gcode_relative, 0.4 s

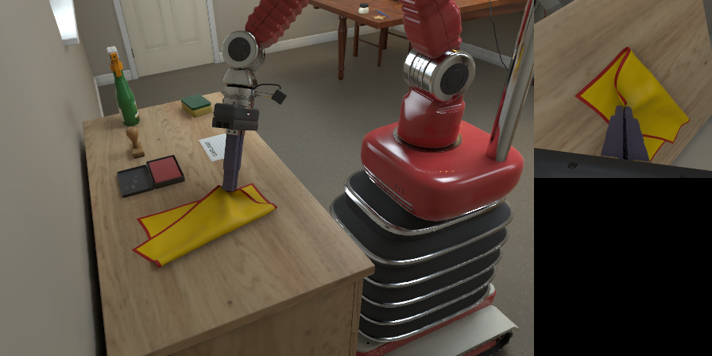R 592 52 899, 33 33 -88, 61 64 47, 2. Camera 769 758 1399, -29 -78 -56, -92 39 -6

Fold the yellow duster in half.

G91 G1 X-35.4 Y-11.4 Z-12.6 A4.0 B-4.4 C-10.4 S0.0
